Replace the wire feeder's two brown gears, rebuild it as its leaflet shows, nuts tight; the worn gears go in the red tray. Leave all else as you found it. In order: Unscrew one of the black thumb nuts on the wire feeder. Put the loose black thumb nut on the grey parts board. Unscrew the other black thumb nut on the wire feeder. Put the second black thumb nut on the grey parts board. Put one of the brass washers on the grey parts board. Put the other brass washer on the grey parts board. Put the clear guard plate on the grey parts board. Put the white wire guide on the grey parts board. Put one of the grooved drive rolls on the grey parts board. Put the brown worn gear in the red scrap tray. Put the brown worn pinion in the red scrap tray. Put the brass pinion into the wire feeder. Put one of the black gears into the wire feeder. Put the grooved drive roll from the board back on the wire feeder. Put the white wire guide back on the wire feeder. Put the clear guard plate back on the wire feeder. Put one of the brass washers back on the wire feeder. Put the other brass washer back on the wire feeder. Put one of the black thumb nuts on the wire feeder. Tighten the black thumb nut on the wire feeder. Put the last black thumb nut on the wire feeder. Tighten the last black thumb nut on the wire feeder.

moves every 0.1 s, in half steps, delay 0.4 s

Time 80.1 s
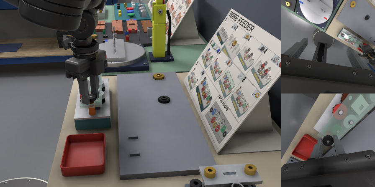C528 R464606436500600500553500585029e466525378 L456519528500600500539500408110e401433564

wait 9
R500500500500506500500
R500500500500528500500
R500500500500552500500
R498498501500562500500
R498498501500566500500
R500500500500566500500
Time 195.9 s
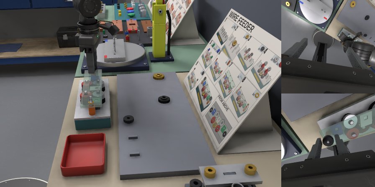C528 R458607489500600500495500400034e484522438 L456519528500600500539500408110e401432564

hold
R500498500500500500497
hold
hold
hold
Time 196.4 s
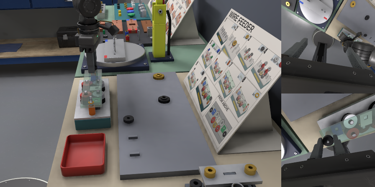C528 R458607489500600500495500400029e484522438 L456519528500600500539500408110e401432564

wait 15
R500500500500484500500
R500498500500454500500
R500498500500428500500
R500498500500416500500
R500498500500416500500
R500498500500416500500
R500498500500416500500
R500498500500416500500
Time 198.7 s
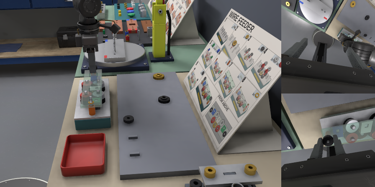C528 R458607489500600500530500405029e484522438 L456519528500600500539500408110e401432564

R500498500500416500500
R500498500500416500500
R500498500500416500500
R500498500500416500500
R500498500500416500500
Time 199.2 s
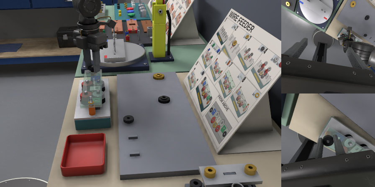C528 R458607489500600499587500450029e484521439 L456519528500600500539500408110e401432564

R500498500500416500500
R500498500500414500500
R500498500500414500500
R500498500500416500500
R500498500500416500500
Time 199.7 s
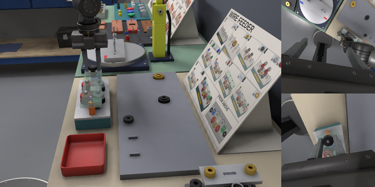C528 R458607489500600500597500522029e484519439 L456519528500600500539500408110e401432564

R500498500500416500500
R500498500500416500500
R500498500500416500500
R500498500500430500500
R500500500500462500500
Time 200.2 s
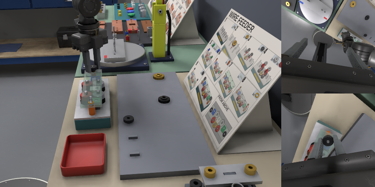C528 R458607489501600500556500583029e485518439 L456519528500600500539500408110e401432564

hold
hold
R500500500500500500500
hold
R500498500e501490502
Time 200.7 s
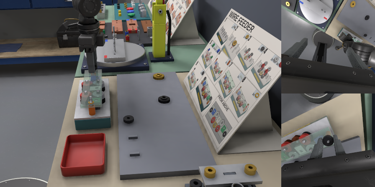C528 R458607489501600500505500600029e485518439 L456519528500600500539500408110e401432564

hold
R500500500
hold
hold
hold
hold
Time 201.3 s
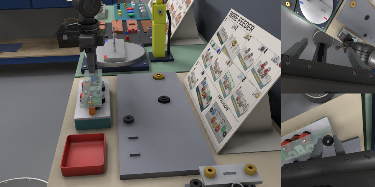C528 R458607489501600500505500600029e485516440 L456519528500600500539500408110e402432564

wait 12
R500500500500500500517
hold
hold
hold
hold
hold
hold
hold
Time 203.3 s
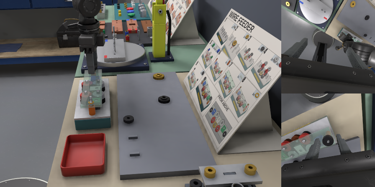C528 R458607489500600500505500600046e485517440 L456519528500600500539500408110e401432564

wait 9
R500500500500514500500
R500500500500538500500
R500500500500558500500
R498500501500564500500
R498500501500566500500
R500498500500566500500
R500498500500566500500
R500500500500564500500
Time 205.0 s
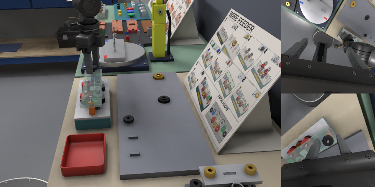C528 R458607489500600500538500592046e485518439 L456519528500600500539500408110e401432564

R497500499500564500500
R497500499500566500500
R500500500500566500500
R501500502500564500500
R500500500500564500500
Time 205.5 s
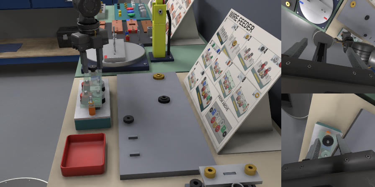C528 R458607489500600500583500556046e484519439 L456519528500600500539500408110e401432564

R500500500499566498500
R500500500499564498500
R500500500500564500500
R500500500500566500500
R499500498500566500500
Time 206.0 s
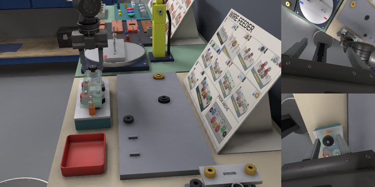C528 R458607489500600500600500501046e484521438 L456519528500600500539500408110e401432564

R498500501500566500500
R498500501500564500500
R500498500500564500500
R500498500500564500500
R498500501500566500500
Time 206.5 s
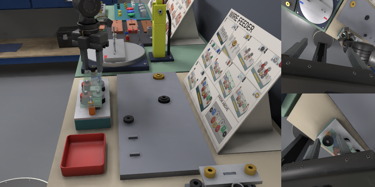C528 R458607489500600499584500446046e484523438 L456519528500600500539500408110e401432564

R498502501500566500500
R500500500500564500500
R500500500500564500500
R500500500500566500500
R500500500500552500500
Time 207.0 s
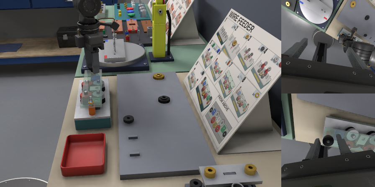C528 R458607489500600500540500409046e483524438 L456519528500600500539500408110e401432564

R500498500500526500500
hold
hold
R500500500500500500500
hold
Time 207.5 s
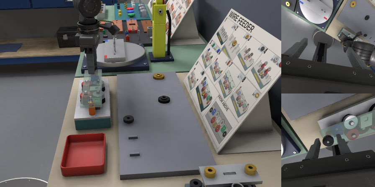C528 R458607489500600500496500400046e483526437 L456519528500600500539500408110e401432564

hold
hold
R500500500500500500497
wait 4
R499500498500500500497
hold
R498500501500500500497
hold
R500500500500500500497
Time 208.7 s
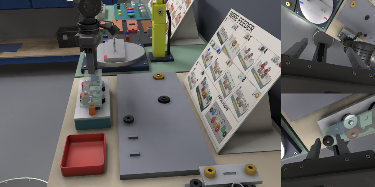C528 R458607489499600500495500400039e483526437 L456519528500600500539500408110e401432564

hold
R500500500500500500497
hold
R498498501500500500497
hold
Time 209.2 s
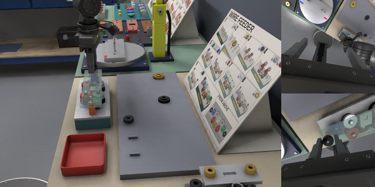C528 R458607489499600500495500400034e483526437 L456519528500600500539500408110e401432564

R500498500500500500497
hold
hold
hold
hold
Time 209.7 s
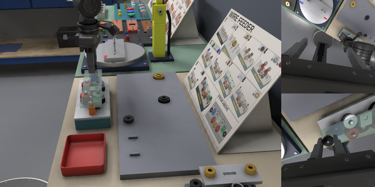C528 R458607489499600500495500400029e483526437 L456519528500600500539500408110e401432564

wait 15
R500498500500482500500
R500498500500450500500
R500498500500426500500
R500498500500416500500
R500498500500416500500
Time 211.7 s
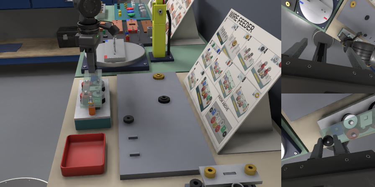C528 R458607489499600500499500400029e483526437 L456519528500600500539500408110e401432564

R500498500500416500500
R500498500500416500500
R500498500500416500500
R500498500500414500500
R500498500500416500500
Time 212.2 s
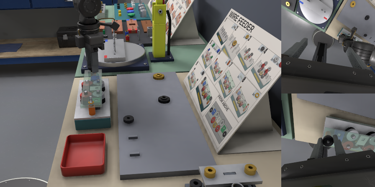C528 R458607489500600500564500423029e483525437 L456519528500600500539500408110e401432564

R500498500500416500500
R500498500500416500500
R500498500500416500500
R500498500500416500500
R500498500500416500500
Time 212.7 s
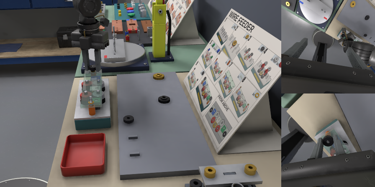C528 R458607489500600499599500488029e484524438 L456519528500600500539500408110e401432564

R500498500500416500500
R500498500500416500500
R500498500500416500500
R500498500500416500500
R500498500500416500500
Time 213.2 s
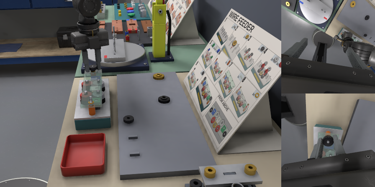C528 R458607489500600500581500559029e484522438 L456519528500600500539500408110e401432564

R500498500500416500500
R500498500500434500500
R500498500500466500500
hold
hold
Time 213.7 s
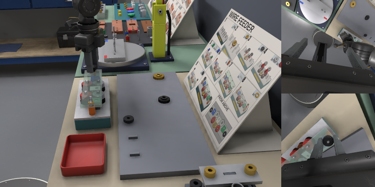C528 R458606489501600500520500598029e484521438 L456519528500600500539500408110e401432564

R500500500500500500500
hold
R500498500e501490502
hold
R500500500
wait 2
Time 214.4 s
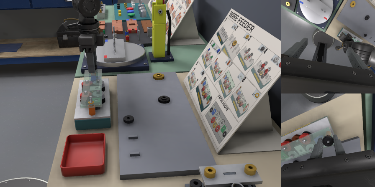C528 R458606489501600500504500600029e484521439 L456519528500600500539500408110e402432564

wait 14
R500500500500500500517
hold
hold
hold
hold
hold
hold
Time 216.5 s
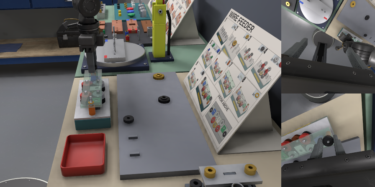C528 R458607489501600500504500600041e484520439 L456519528500600500539500408110e402431564

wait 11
Re501490504
hold
R500498500
Re501488504
R500498500
hold
hold
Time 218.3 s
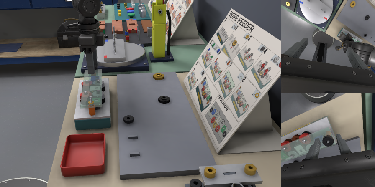C528 R458606489501600500504500600046e484519439 L456519528500600500539500408110e402431564

R500500500500504500500
R500500500500526500500
R500500500500550500500
R500500500500564500500
R500500500500566500500
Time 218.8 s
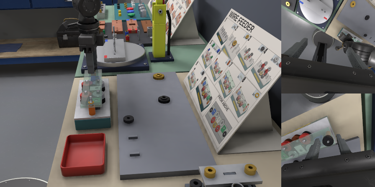C528 R458606489501600500505500600046e484517440 L456519528500600500539500408110e402431564

R500500500500564500500
R499500498500564500500
R497500499500564500500
R498500501500566500500
R498500501500566500500
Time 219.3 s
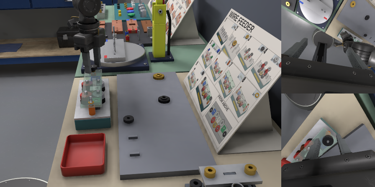C528 R458606489500600500554500584046e484519439 L456519528500600500539500408110e402431564

R500500500500564500500
R500500500500564500500
R500498500500566500500
R500498500500566500500
R500500500500564500500
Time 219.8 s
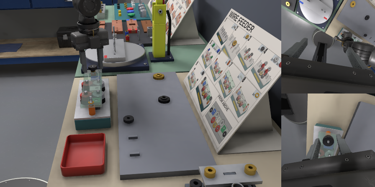C528 R458606489500600500591500541046e484520438 L456519528500600500539500408110e402431564

R500500500499564498500
R498500501499566498500
R498500501500564500500
R498500501500564500500
R500500500500564500500
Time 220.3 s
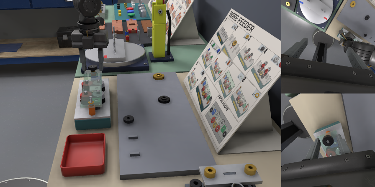C528 R458606489500600500599500484046e484522438 L456519528500600500539500408110e402431564

R500500500500566500500
R500500500500566500500
R500500500500566500500
R500500500500564500500
R500500500500564500500
